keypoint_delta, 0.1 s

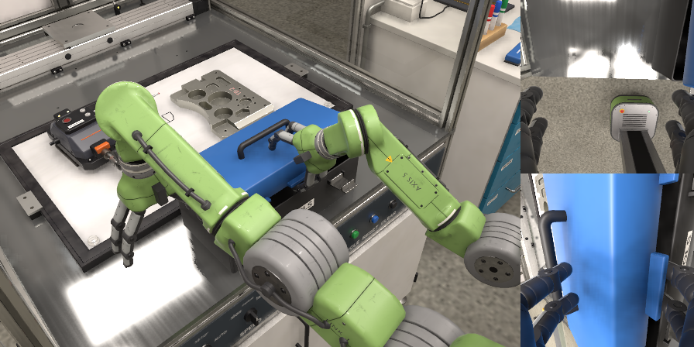R 32 700 786, -45 71 54, 46 71 -54, 85, tips 18 -43 147, 18 58 146, -18 58 146, -18 -40 147. L -199 641 547, 0 100 0, 76 0 65, 126, tips 18 74 147, 18 -74 147, -18 -74 147, -18 74 147. Camera 1798, -3 69 73, 100 4 0

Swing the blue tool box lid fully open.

R485459519501504496498496502t500505500i500499500m500499500r500506500 L499501501
